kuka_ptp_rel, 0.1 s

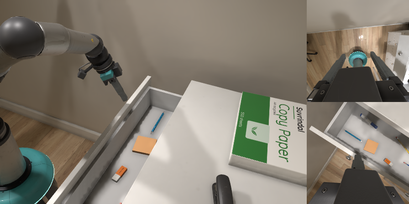R joints 26 130 -49 128 85 -53 84, 236 -495 174, 17 -34 -92, -89 -46 0, 0. L joints 121 -12 -89 24 108 -115 40, 461 -40 397, 0 0 -100, 0 -100 0, 80. Torso joints 84. Camera -414 -883 802, 70 29 -65, 40 -92 1

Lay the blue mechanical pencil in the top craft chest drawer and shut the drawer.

R: PTP_REL {A1 -0.25, A2 0.32, A3 0.03, A4 2.36, A5 -1.97, A6 -0.93, A7 6.23}
L: PTP_REL {A1 0.01, A2 0.22, A3 0.05, A4 0.41, A5 0.05, A6 0.04, A7 0.21}
